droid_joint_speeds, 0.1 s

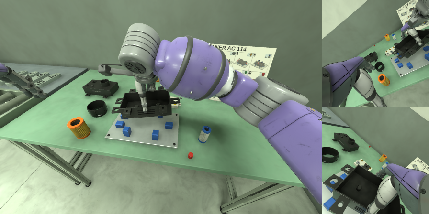R joints 112 12 -70 102 47 -104 74, 529 56 1007, 1 -1 -100, 100 3 1, 96, tips 14 -11 123, 24 103 125, 7 101 125, -10 43 56. L joints 34 86 36 136 90 -95 44, 370 313 1098, 0 0 -100, -100 0 0, 96, tips 15 12 123, 21 -106 124, 4 -106 125, -13 -107 122. Torso joints 379. Base. Head 0 41. Camera 186 1 1266, 75 0 -66, 0 -100 0

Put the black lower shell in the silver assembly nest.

[0.09, -0.13, -0.62, -0.19, 0.02, 0.18, 0.80, 0.14, 0.000, 0.000, 0.000, 0.000, 0.000, 0.000, 0.000, 0.000, 0.000, 0.000, 0.000, 0.000, -0.02, -0.03, -0.01, 0.01, -0.03, -0.01, -0.01, 0.00, 0.000, 0.000, 0.000, 0.000, 0.000, 0.000, 0.000, 0.000, 0.000, 0.000, 0.000, 0.000, 0.009, 0.000, 0.000, 0.00, 0.00, 0.00]
